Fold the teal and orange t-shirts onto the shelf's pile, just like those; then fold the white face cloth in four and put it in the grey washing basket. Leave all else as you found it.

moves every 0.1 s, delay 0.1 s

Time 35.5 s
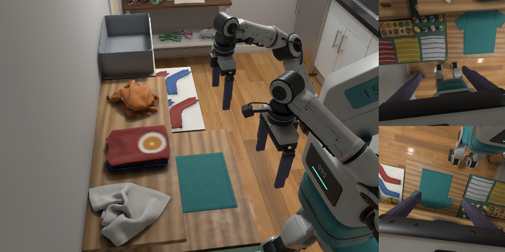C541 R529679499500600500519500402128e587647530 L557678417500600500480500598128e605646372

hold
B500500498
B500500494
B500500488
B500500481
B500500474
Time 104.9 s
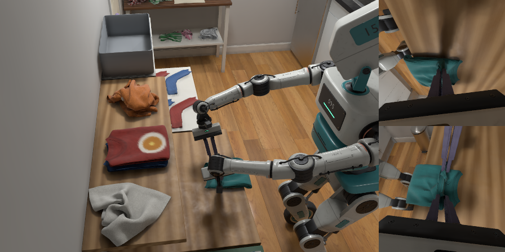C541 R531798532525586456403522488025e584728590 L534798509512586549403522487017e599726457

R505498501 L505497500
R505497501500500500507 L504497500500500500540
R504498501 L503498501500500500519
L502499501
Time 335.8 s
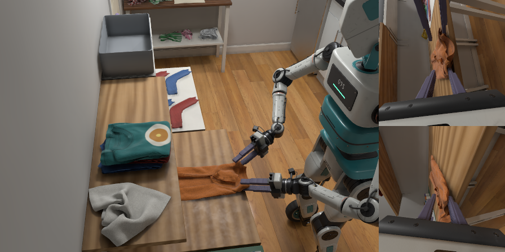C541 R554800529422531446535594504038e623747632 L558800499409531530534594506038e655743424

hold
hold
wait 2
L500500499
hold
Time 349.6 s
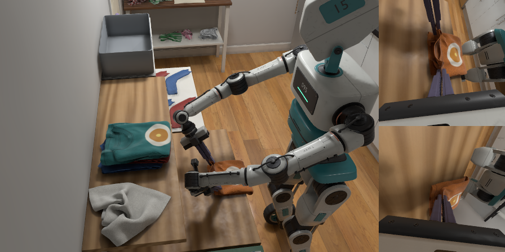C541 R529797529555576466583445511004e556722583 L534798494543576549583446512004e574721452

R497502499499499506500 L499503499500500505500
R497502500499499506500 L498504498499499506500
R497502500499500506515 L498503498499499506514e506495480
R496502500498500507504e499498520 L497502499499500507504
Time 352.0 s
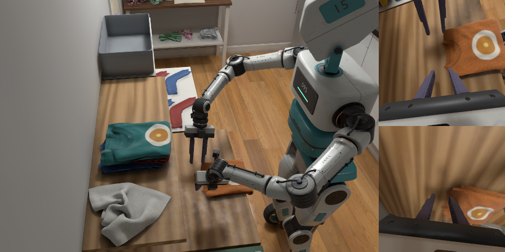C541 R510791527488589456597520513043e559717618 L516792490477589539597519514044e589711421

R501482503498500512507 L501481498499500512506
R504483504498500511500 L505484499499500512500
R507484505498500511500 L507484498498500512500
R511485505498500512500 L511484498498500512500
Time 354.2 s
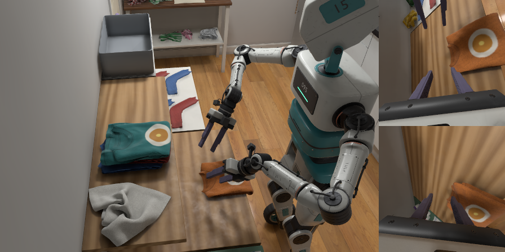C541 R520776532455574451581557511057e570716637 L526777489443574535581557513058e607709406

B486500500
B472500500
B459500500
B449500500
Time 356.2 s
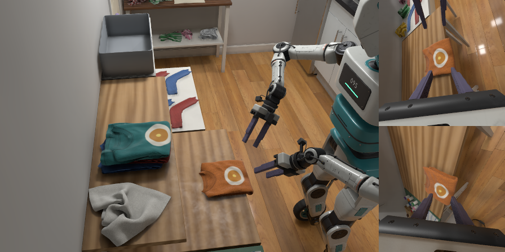C541 R571776539454574451581558511057e620717644 L577778496442574534581558512058e657710412

R509512500499501508500 L508511504498499508500
R511515500499501510506 L509515504498499511505
R512517499499501512500 L510517506498499512500
R512518498499502514500 L509517506497499513500
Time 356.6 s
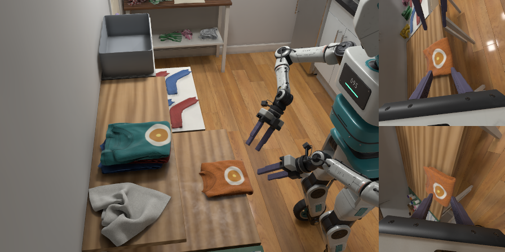C541 R576784538441564451570571509057e626726645 L581785498430564531570571511058e662719413

R510518498499502514500 L508516507497499514500
R507517498499501514511 L506515506497499514511
R505517498499501514500 L504516504497498514500
R503516498499501514500 L502516504497498514500
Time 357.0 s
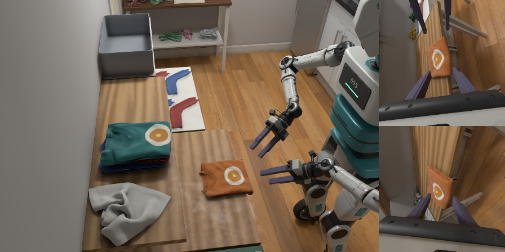C541 R579791537429552452556583507068e634738643 L583791500419551527555583509069e668733417

R501515498499502514500 L500516503497499514500
R499515498498502514504 L499515502497499514504e509522514
R498515498498502514500 L498515502497498514500e506522516
R498515498499502514500e512518486 L497515501497498514500
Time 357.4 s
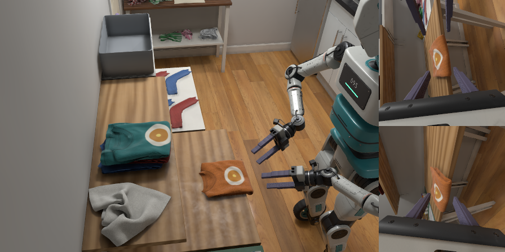C541 R579798537419534453537593504072e642749639 L583798501409534523536593506073e673743424

R497514499499502514500e509516484 L497515501497498514500
R496514499499502514500 L496515500497497513500
R496514499499502513500 L496514500497498512500
R496512498499502511505 L496511500498498511504
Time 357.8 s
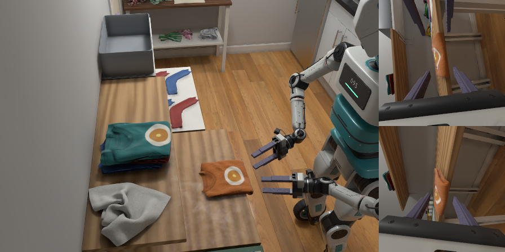C541 R577804536412515455517599501072e646756631 L581805501403515519516599503073e674752433

R497509498499502508500 L496508500498499509500
R498505499499501506500 L497506500499499505500
R499502499 L498503500499499502500
R499501500
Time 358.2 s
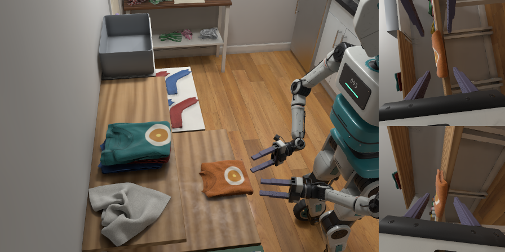C541 R576807535410506456507600500077e647759625 L580807501402507517507600502077e673755438

L500500499500500500500
hold
hold
hold
hold
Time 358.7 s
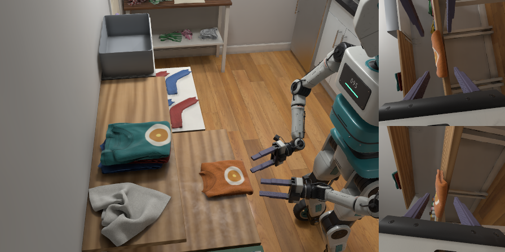C541 R576807535410507456507600500077e647758625 L580807501402507517507600502077e673755438

L499499500
R499500500
L499500500
hold
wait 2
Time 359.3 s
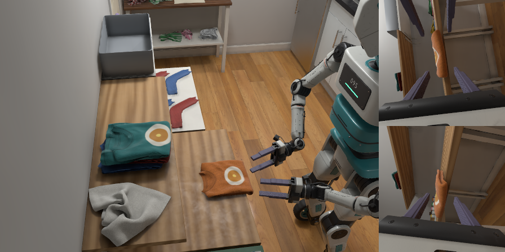C541 R575807535410507456507600500077e647758625 L580807501402507517507600502077e673755438

R497500499 L497500500
R494500498 L494500500
R490499496 L489499500
R487499494 L486499501
R484500493 L484500502
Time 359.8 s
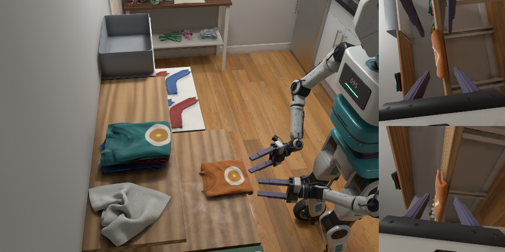C541 R572807534410506456507600500077e645758623 L576807501402506517507600502077e671755439

R482501493 L482501502
R483500493 L482500502
R485499494501500500500 L484499501
R489500496 L489499501
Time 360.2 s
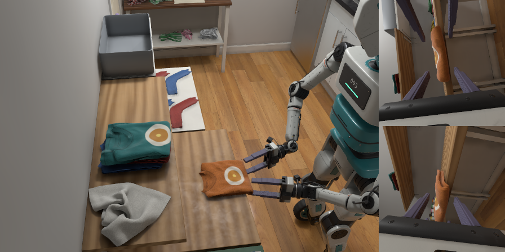C541 R565807531410506456507600500077e642758619 L568807502402506517507600502077e667756442

R493500497500500500489 L493499500500500500489
R496498499 L497498499
R498496500500500500478 L499497500500500500478
R500496500 L500497500
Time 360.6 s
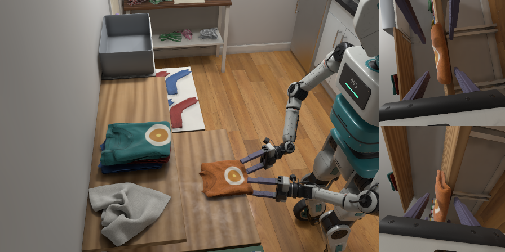C541 R562806530410506456507600500077e641758618 L565806502402506517507600502077e666755442

R500497500500500500470 L500497500499500500467
R500497501 L500497499
L500497500
R500499500
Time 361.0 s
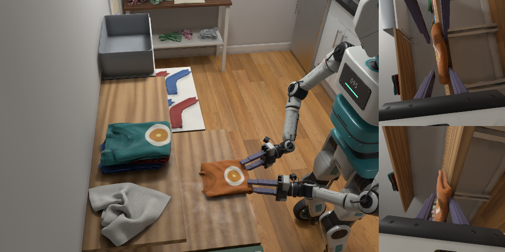C541 R562805530410507456507600501044e641758619 L565805502402507517507600501044e666755441

L500500500
hold
R500499499500500500489 L501500500500500500489
hold
R499500500
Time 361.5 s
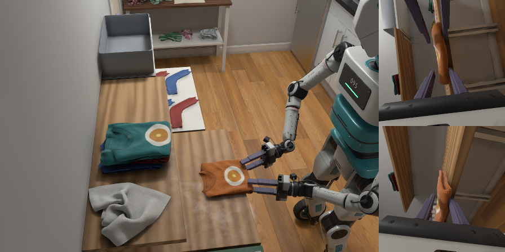C541 R562805530410507456507600501044e641758619 L566805502402507517507600501044e666755441

hold
hold
hold
R500500500500500500489 L500499500500500500490
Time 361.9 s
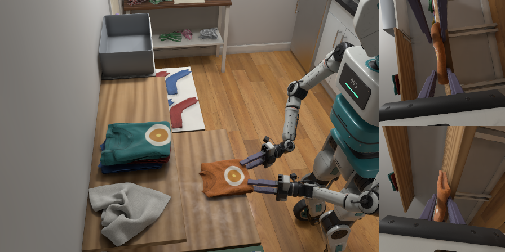C541 R561805530410507456507600501024e641758619 L566805502402507517507600501024e667755441

L499500500
R500500501 L499500500500500500497
hold
hold
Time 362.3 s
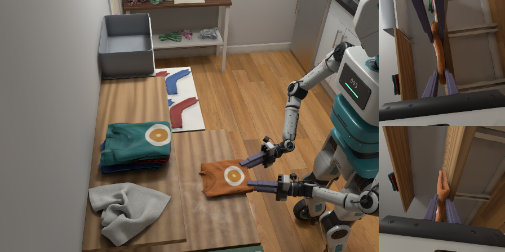C541 R561805530410507456507600501022e641758619 L565804502402507517507600501020e666755441

hold
hold
hold
L500500500500500500505
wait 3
L500500500500500500504
L500500500500500500497
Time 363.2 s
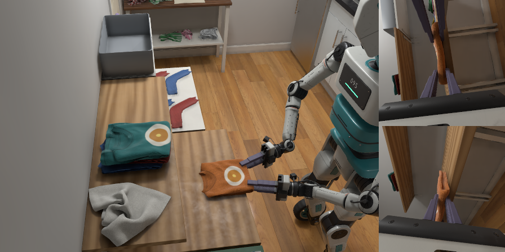C541 R561805530410507456507600501022e641758619 L565804502402507517507600501025e666755441

hold
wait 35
R500500500500500500490 L500500500500500500490
hold
hold
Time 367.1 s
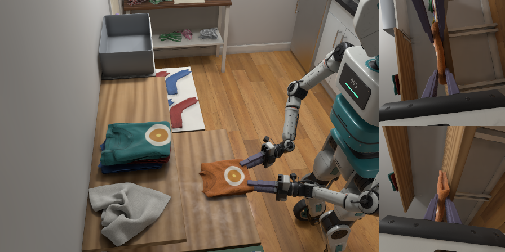C541 R561805530410507456507600501015e641758619 L565804502402507517507600501022e666755441

hold
R500500500500500500497
L500500500500500500497
hold
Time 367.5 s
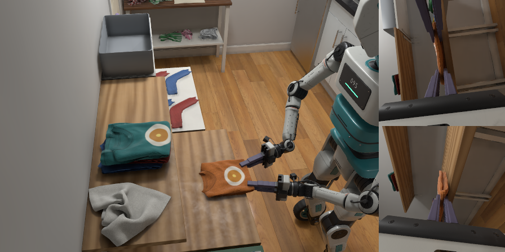C541 R561805530410507456507600501011e641758619 L565804502402507517507600501011e666755441

hold
R499500500500500500495 L499500500500500500494
R499501500500500500495 L499501500500500500494
hold
hold
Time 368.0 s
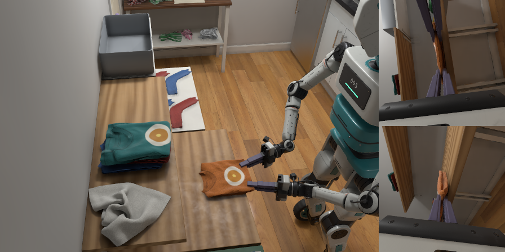C541 R561805530410507456507600501008e641758619 L565805502402507517507600501008e666755442

hold
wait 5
R499495500500500499500 L499495500501500499500
R498489499500500497500 L497489500501500498500
R497481499501500496500e493491512 L496481499501500496500e497490487
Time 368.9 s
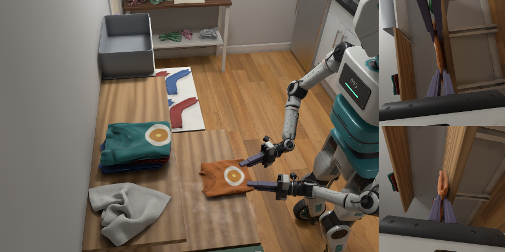C541 R561803530410508456509600500008e641757621 L565802502402508517509600502008e666754440

R496475500501500495500 L495475498501500495500e496486483
R494470500501500494500 L494471498501500494500
R493468500501500493500 L493469498501500494500
R493466499500500494500 L492467498501500494500
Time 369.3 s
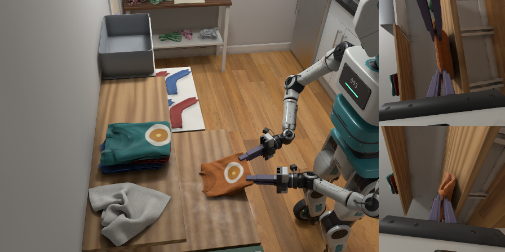C541 R558790530412518457519598502008e637751628 L562790501403517517518598504008e665748432

R493466499500500496500 L491466498501500495500
R491466499500500497500 L491467498501500497500
R490467498500500497500e483483505 L491468498500500497500e488482490
R490468499501500497500 L490467498500500497500e486480491
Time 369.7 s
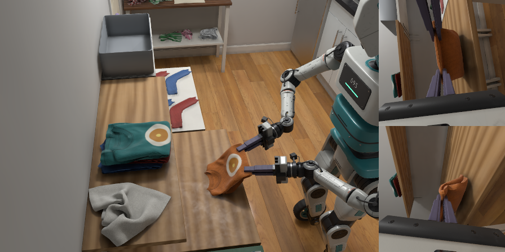C541 R554773529413524457525597503008e631745631 L558773501404524517525597504008e661740427

R489468499501500497500 L490467499501500497500
R490468499500500497500 L490467499501500498500
R491468499500500497500 L490467499500500498500
R491467499500500497500 L492467500500500497500
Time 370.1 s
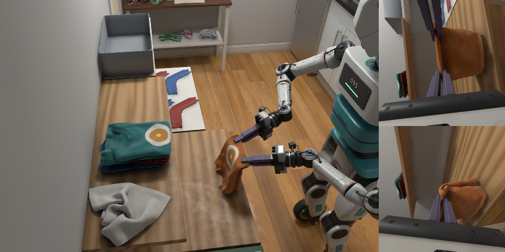C541 R551761529414527457529596503008e624737632 L554761500405527518528596505008e655732424

R492466499501500497500 L493466500500500497500
R494466498 L493466498
R494466498 L494467497e490480495
R494466498e487481498 L494466499501500499500
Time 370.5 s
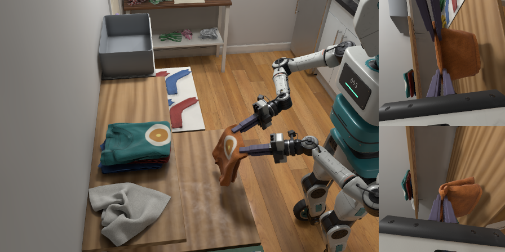C541 R547746528415530457531595504008e618730631 L551746500406529518531595505008e651724422

R494465499500501499500 L493466500
R494465501 L493466499
R495465500 L494467499
R495465499 L495466500
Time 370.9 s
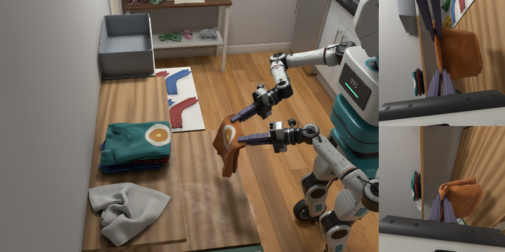C541 R545730528415531458532595504008e613721630 L548731499406530518532595506008e647716422

R495466499500500499500 L495465501500500499500
R495466500 L495465500
R495466500 L496465500
R494466500e493479499 L496466499
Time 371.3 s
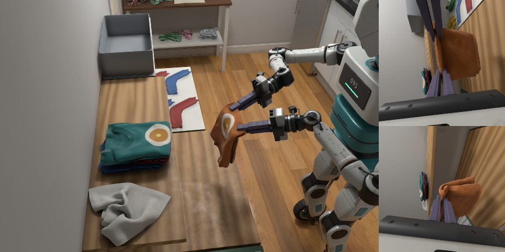C541 R543715528415532458533594504008e609713629 L546715500407531518532594506008e643708422

R494466500500500499500 L495465499500500499500
R494466501 L494465500
R494466500 L493465500
R493466500 L493466500e493477505
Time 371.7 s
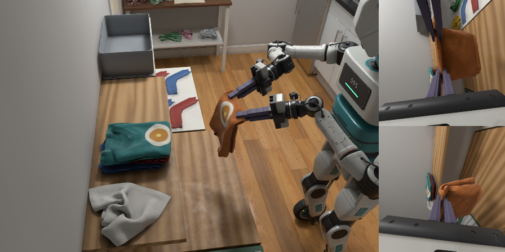C541 R540699528416533458534594504008e606704627 L544699500407532518533594506008e639699424

R494465500 L494466500e493477506
R494464499 L494466501
R494465499 L493465501
R494465500 L492465500
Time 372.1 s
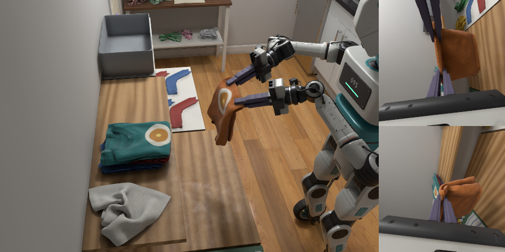C541 R537684528416533458534594504008e604694623 L541684500407532518534594506008e636690427

R495465500 L493465499
R494465501 L494465499
R493465501 L494465499
R492466502 L493466500
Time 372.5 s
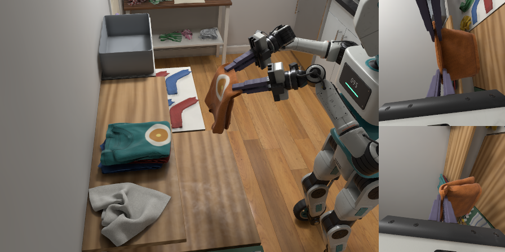C541 R534668528416533458534594504008e603686619 L538668500407532518534594506008e634682431

R492466502 L493466501
R493466501 L494466501
R494466500 L494466500
R494468501 L494468500
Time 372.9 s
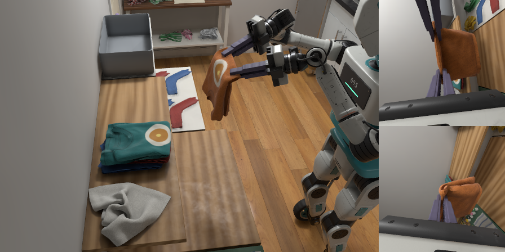C541 R531653528416533457534594504008e603677614 L534653500407532518534594506008e632673437

R494471501 L494471501
R496478501 L495478500
R497486500 L497486500
R498493500 L499493500
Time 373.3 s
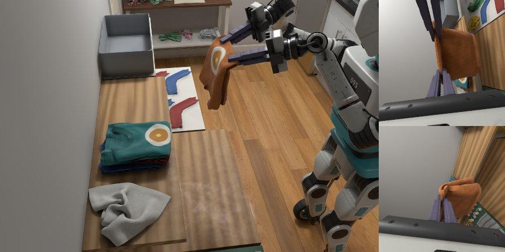C541 R529643529416533458534594504008e604671610 L532643500407532518534594506008e631668441

hold
hold
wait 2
R500500500
hold
